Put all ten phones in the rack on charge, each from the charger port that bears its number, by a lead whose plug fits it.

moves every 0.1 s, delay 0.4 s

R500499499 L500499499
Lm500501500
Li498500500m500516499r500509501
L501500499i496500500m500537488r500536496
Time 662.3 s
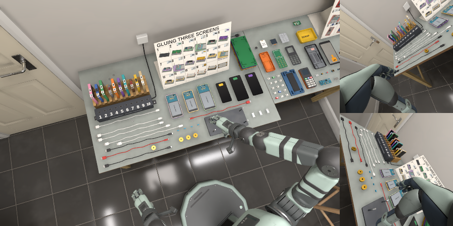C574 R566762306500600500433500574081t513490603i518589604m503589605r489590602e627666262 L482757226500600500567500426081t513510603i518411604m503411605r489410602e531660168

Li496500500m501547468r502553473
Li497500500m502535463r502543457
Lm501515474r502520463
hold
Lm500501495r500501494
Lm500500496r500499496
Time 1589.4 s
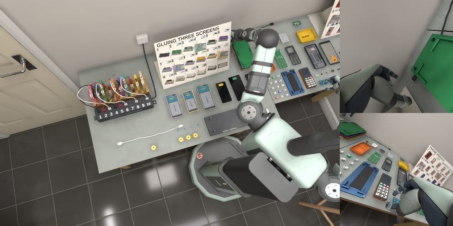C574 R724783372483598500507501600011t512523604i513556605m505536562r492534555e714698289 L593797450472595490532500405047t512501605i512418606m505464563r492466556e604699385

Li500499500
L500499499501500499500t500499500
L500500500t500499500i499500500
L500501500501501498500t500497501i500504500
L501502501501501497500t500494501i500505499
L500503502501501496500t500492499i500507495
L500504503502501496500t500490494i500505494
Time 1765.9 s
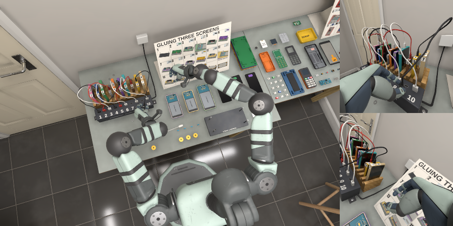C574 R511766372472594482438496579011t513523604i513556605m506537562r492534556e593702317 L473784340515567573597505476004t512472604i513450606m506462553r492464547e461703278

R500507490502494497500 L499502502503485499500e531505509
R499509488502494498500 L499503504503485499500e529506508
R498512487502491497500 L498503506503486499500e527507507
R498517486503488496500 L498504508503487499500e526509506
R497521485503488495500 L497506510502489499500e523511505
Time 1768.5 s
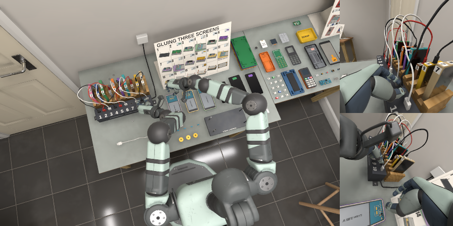C574 R509783360491598485415500552011t513523604i513556605m506537562r492534556e588705318 L469789350477559577596501528004t512473604i513450606m506462553r492464547e497710290

hold
hold
Lt500491498
hold
hold
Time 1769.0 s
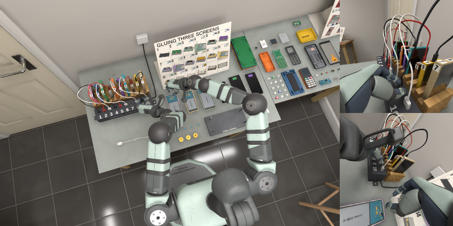C574 R510783359491598485415500552011t513523604i513556605m506537562r492534556e588705318 L469790350476561575596503528004t512473604i513450606m506462553r492464547e497711290

hold
hold
hold
L500499498
L501500498
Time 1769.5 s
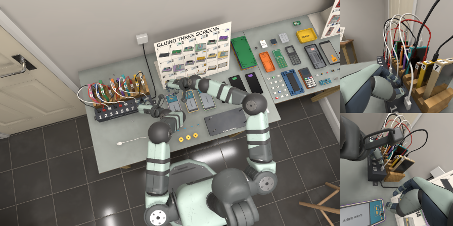C574 R510783360491598485415500552011t513523604i513556605m506537562r492534556e588705318 L469790350476562575596503528004t511473605i513450606m506462553r492464547e497711290

L501500498
hold
hold
hold
hold
hold
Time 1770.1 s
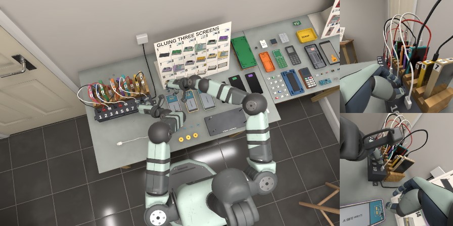C574 R510783359491598485415500552011t513523604i513556605m506537562r492534556e588705318 L469790350476562575596503528004t511473605i513450606m506462553r492464547e497711290

L500499499
L500498499
L500498499499499499500
L500498499498498498500
L500498499497497498500
L500499499497498498500
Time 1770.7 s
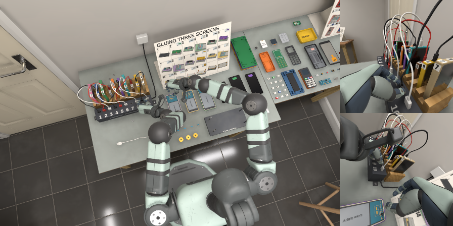C574 R510783360491598485415500552011t513523604i513556605m506537562r492534556e588705318 L470790350476562575596503528004t511473605i513450606m506462553r492464547e497711290

hold
L500499499
hold
hold
hold
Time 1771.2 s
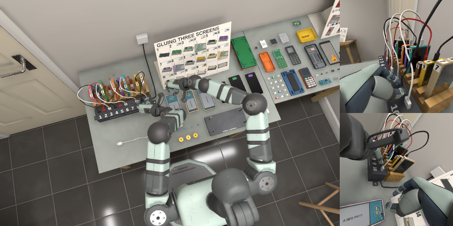C574 R510783359491598485415500552011t513523604i513556605m506537562r492534556e588705318 L470790350476565572595501531004t511473605i513450606m506462553r492464547e496710289

hold
hold
Lt502490497
L501499499
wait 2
L500500499
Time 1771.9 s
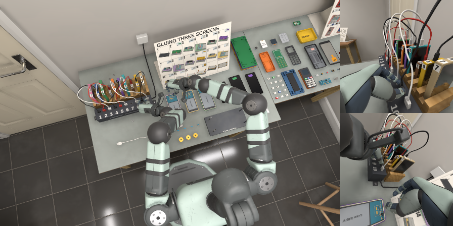C574 R510783360491598485415500552011t513523604i513556605m506537562r492534556e588705318 L470790350476565572595501531004t511473605i513450606m506462553r492464547e496710289

L500501499
hold
L500501499
hold
L500501499
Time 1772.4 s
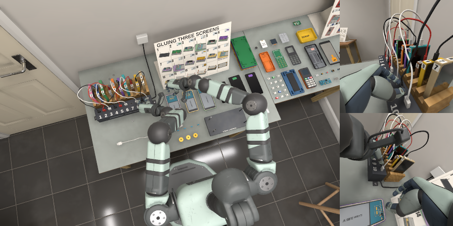C574 R510783359491598485415500552011t513523604i513556605m506537562r492534556e588705318 L470790350476565572595501531004t511473605i513450606m506462553r492464547e497710289

hold
L500501499
Lt501489497i502511497
L500499499t501487496i502513496
Lt501486496i502514495
hold
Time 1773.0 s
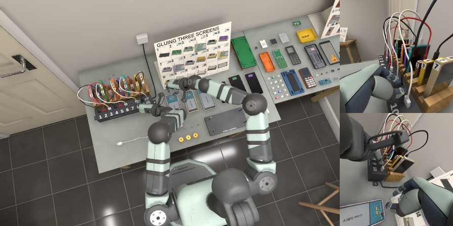C574 R510783359491598485415500552011t513523604i513556605m506537562r492534556e588705318 L470790350476565572595501531004t512473604i513449606m506462553r492464547e497710290

hold
hold
hold
Lt502488496i502512496
L500501499t501492498i501508498
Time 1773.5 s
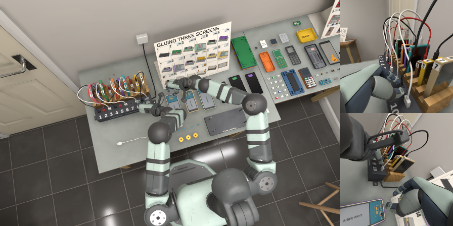C574 R509783359491598485415500552011t513523604i513556605m506537562r492534556e588705318 L470790350476565572595501531004t511472605i513450606m506462553r492464547e497710289

hold
L500502499m500500501r500500501
Lt501490497i502511496
Lt501489497i502512496
L500502499t501488496i502513495m500500499r500500499
Lt501486495i502514495
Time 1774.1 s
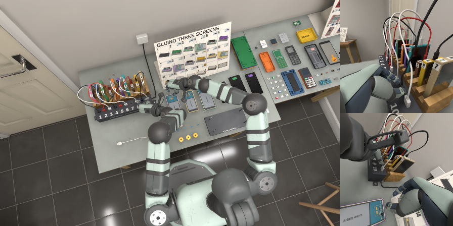C574 R510783359491598485415500552011t513523604i513556605m506537562r492534556e588705318 L470790350476565572595501531004t512472605i513449606m506462553r492464547e497711290

L500502499t501485494i503516494
hold
L500502499t501485495
hold
L500502499
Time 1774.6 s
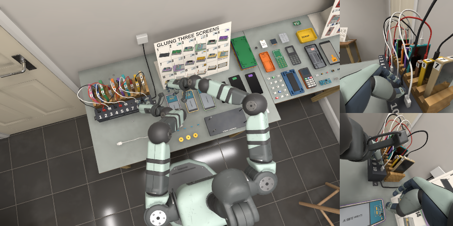C574 R510783359491598485415500552011t513523604i513556605m506537562r492534556e588705318 L470790350476565572595501531004t512472605i513450606m506462553r492464547e497711290

hold
hold
hold
L500502499t502480493i503520492
L500503499t503472487i504528485
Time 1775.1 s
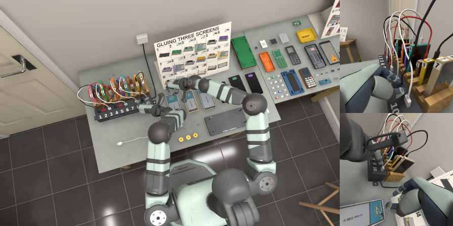C574 R510783359491598485415500552011t513523604i513556605m506537562r492534556e588705318 L470791350476565572595501531003t512472604i514450606m506462553r492464547e497711290

L500504500t503471486
Li506529485
L500504499
hold
L500504499
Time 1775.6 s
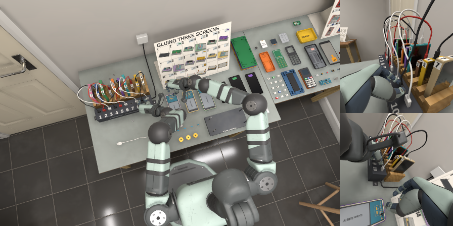C574 R510783359491598485415500552011t513523604i513556605m506537562r492534556e588705318 L470791350475565572595501531003t512472604i513450606m506462553r492464547e497711290

hold
L500504500
hold
L500505499
hold
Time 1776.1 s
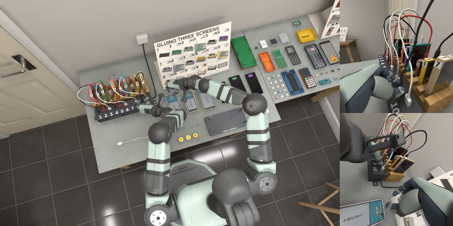C574 R510783359491598485415500552011t513523604i513556605m506537562r492534556e588705318 L470791350475565572595501531002t512471604i514450606m506462553r492464547e497712290

hold
L500504500499500499500
hold
hold
L500505499
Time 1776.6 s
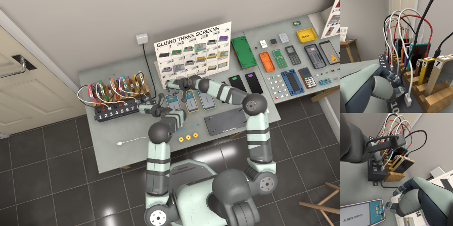C574 R510783359491598485415500552011t513523604i513556605m506537562r492534556e588705318 L470791350475565572595501531002t513471604i514450606m506462553r492464547e497712290

hold
hold
Li506530483
L500505500t503467482i507535478
L500506500t503466482
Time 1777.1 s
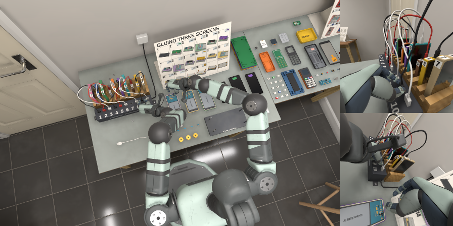C574 R510783359491598485415500552011t513523604i513556605m506537562r492534556e588705318 L470792350475565572595501531002t513471604i514450606m506462553r492464547e497712290

L500507499
Lt504466481
L500507499
hold
L500507500
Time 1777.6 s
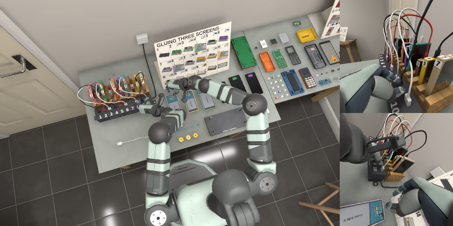C574 R510783359491598485415500552011t513523604i513556605m506537562r492534556e588705318 L470792350475565572595501532002t513471604i514450605m506462553r492464547e497712290

L500506500
L501506499
L501506499
hold
L500506500
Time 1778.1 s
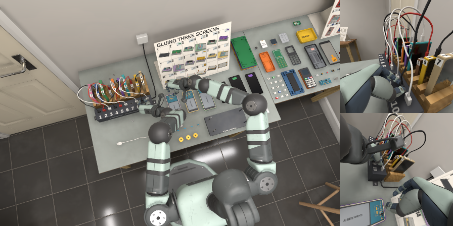C574 R510783359491598485415500552011t513523604i513556605m506537562r492534556e588705318 L470793350475565572595501532002t513471604i514450606m506462553r492464547e497713290

L500507500
hold
hold
L500508499
hold
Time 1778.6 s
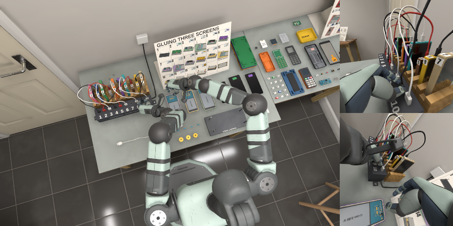C574 R510783359491599485415500552011t513523604i513556605m506537562r492534556e588705318 L470793350475565572595501532002t513471604i514450606m506462553r492464547e497713290

L501507499499500499500
hold
Lt502466481
L500508500
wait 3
L499501499499500499500
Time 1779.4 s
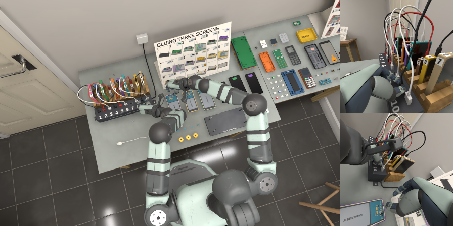C574 R510783359491598485415500552011t513523604i513556605m506537562r492534556e588705318 L470793350475565572595501532002t514471604i514450606m506462553r492464547e497714290

L500501499t501474488i505528485
L500501499t500490497i501511497
L500500499t501500500i501500500
Lt501500500i501500500
Lt501500500i500500499
Lt500500499
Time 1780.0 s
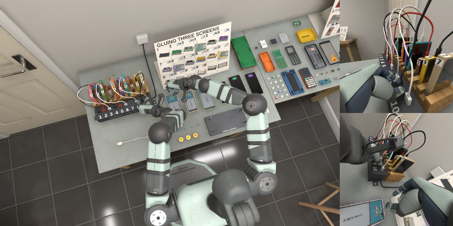C574 R510783360491598485415500552011t513523604i513556605m506537562r492534556e588706318 L470793350475565572595501532002t513471604i514450606m506462553r492464547e497713290

L500500499t500502499i499498499
Lt500503500
Lt500503500
Lt499504501i499500500m499501509r500502509
Lt500497500i501505499r500502508
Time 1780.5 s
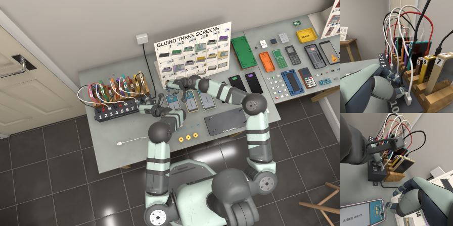C574 R510783359491598485415500552011t513523604i513556605m506537562r492534556e588705318 L470793350476565572595501532006t513473604i513447605m506462553r492464547e497713290

Lt501488497i502514496m500500505r500501504
Lt502480493i504521492m500499498r500500498
Lt501486495i502515495m500500497
Lt500495498i498506498m500500497r500500498
L500496497m500500497r500500498
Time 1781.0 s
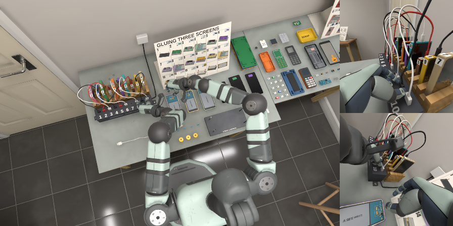C574 R509783359491598485415500552011t513523604i513556605m506537562r492534556e588705318 L470793350476565572595501532005t513473604i513447605m505464560r492466554e497713290

L501496495t500499500i499501499r500500498
L502495494t501499500r500499498
L502494493r500499499
L502494494t501498500i500503500m500500501r500499501
L501496495t499503501i499498501m500500507r500501506
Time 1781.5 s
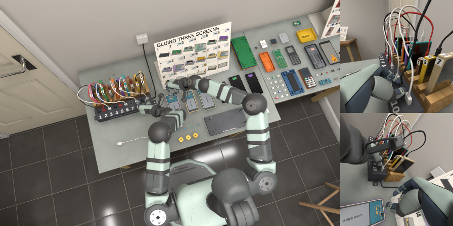C574 R509783360491598485415500552011t513523604i513556605m506537562r492534556e588705318 L470793350476565572595501532005t513473604i513447605m505463555r492466550e497712290

L501497495r500502506
L500500500r500501504
Lr500500502
Lm500500501
hold
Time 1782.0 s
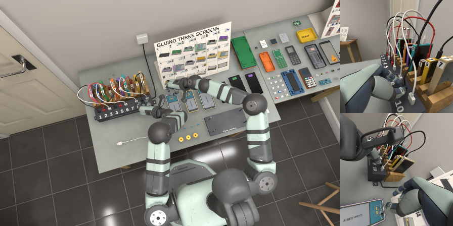C574 R510783359491598485415500552011t513523604i513556605m506537562r492534556e588705318 L471790347476565572595501532005t513473604i513448605m505464559r492466553e497710289

hold
R503498498500501500500t500501500 L501494493
R507498497500502500500t500506499i501495499m500500499r500500499 L503489488t500501500i500499500
R510498496500503501500t500501500i500501500m499500500r500499500 L505487484499501501500
R511499494499504501500t500498501i500501501r500499500 L506489483497502501500
R511499494499504501500t500496501r500500501 L504491483494505503500
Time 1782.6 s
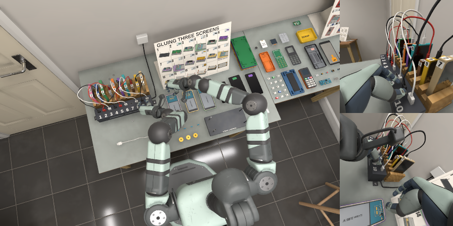C574 R510783359491598485415500552011t513523604i513556605m506537562r492534556e589705318 L471790347476566571595501532007t513475605i513446605m505463562r492466556e497709289

R511500494500504501500r500501500 L502494484492508505500
R510500494500505501500 L500497484490509506500e504488495
R509500494499505501500 L499497484489509505500e509487494
R508500494499505501500 L499498485489509505500
R507501493499504500500 L499498485489509506500
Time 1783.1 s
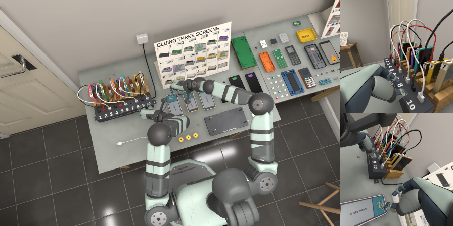C574 R515783357489598485418499558011t513523605i513556606m505537562r492534556e595703317 L473785339478570568597507525009t512476605i513445605m505463562r492466556e497702287

R507501493500505500500 L498499486489509506500
R506500494500505501500 L497498488489509506500
R506500493499505501500 L497498489489509505500
R506501493499504501500 L497498489489509505500
R506501493499504501500 L497499488490510506500
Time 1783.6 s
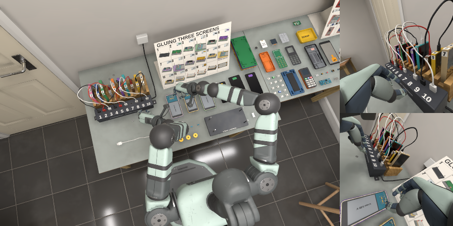C574 R519783355486598485423499564012t513522605i513556606m505537562r492534555e599702317 L473785332480579558598519508009t512476605i513445605m505463562r492466556e499697284

R506501493500505501500 L497499488490510506500
R506501492500505501500 L498499488489509506500e493496497
R507501492499505501500 L498500488489509505500
R507501493499505501500 L498501488489509505500
R506500494499505501500 L498501488490509505500
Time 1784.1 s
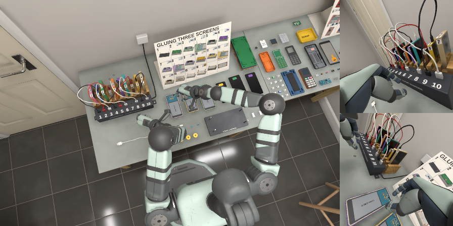C574 R522784352483597485429499570012t513522605i513556606m505537562r492534555e603701316 L472785326480587545595528487009t512476605i513445605m505463562r492466556e499693282

R507501493499506501500 L498501488490509506500
R507501493499506501500 L498502489489509506500
R506501493500505501500 L498503489489509506500
R506501493500505501500 L498503488489509505500
R506501493499505501500 L498503488490509505500
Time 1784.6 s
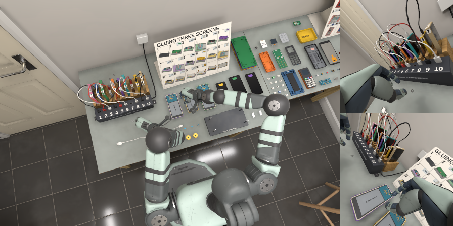C574 R526784349479597485437498577012t513522605i513556606m505537562r492534555e608700315 L471785320477593530587533464009t512476605i513445605m505463562r492466556e497690280

R506501493499506501500 L497503488490509506500
R506501493499506501500 L498504489489509506500
R506501493500505501500 L499504489489509505500
R506502493499505501500 L500504490489510505500
R506502492499505501500 L500504490490510506500
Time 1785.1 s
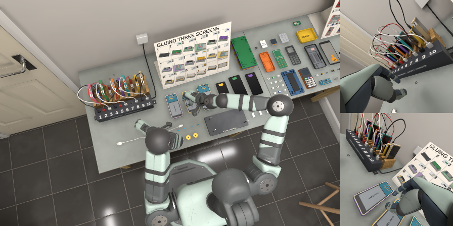C574 R529785346476596486444498583012t513522605i513556606m505537562r492534555e610700315 L470787314472595517577532446009t512476605i513445605m505463562r492466556e496689279

R506501493499506501500 L500504490490509506500
R505501493500506501500 L501505490489509505500
R505501493499505501500 L501505490489509505500
R505500493499505500500 L501505490489509506500
R505500493499506501500 L501505491490509506500e499505504
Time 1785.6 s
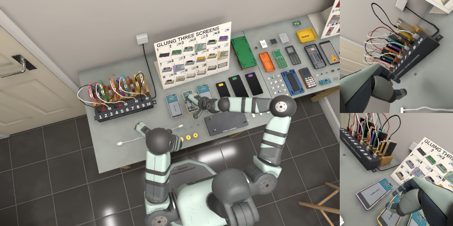C574 R532786343473595487452498588012t513522605i513556606m505537562r492534555e613700314 L469789309464593504563527428009t512476605i513445605m505463562r492466556e497689279

R505501493500506501500 L502506492490509505500e493506505
R505502493500505501500 L502507492489509505500
R504502492499505501500e501503501 L502507491489509506500
R503501493499505501500 L502506492490509505500
R503501493499504501500 L502505492492508505500
